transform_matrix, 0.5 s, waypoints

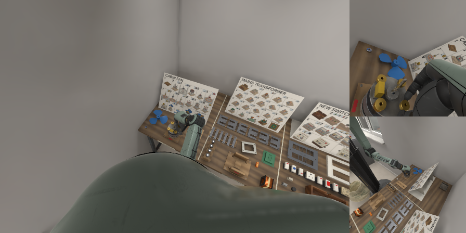R 566 -199 105, 5 2 -100, 96 27 5, 13, tips 19 33 148, 21 78 150, 8 53 78, -14 50 70. Base. Head -17 57. Camera 97 -21 1001, 52 -16 -84, -30 -95 0
matrix: -0.269 0.962 0.052 0.566 0.963 0.268 0.017 -0.199 0.003 0.054 -0.999 0.105; gripper: 0.013; thumb: 0.019 0.033 0.148; index: 0.021 0.078 0.150; middle: 0.008 0.053 0.078; ring: -0.014 0.050 0.070
base: 0.000 0.000 0.000
head: -0.302 1.001

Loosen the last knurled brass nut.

matrix: 0.234 0.971 0.054 0.566 0.972 -0.233 -0.013 -0.199 0.000 0.055 -0.998 0.107; thumb: 0.019 0.033 0.149; index: 0.021 0.079 0.150; middle: 0.008 0.052 0.087; ring: -0.014 0.049 0.079
base: 0.000 0.000 -0.001
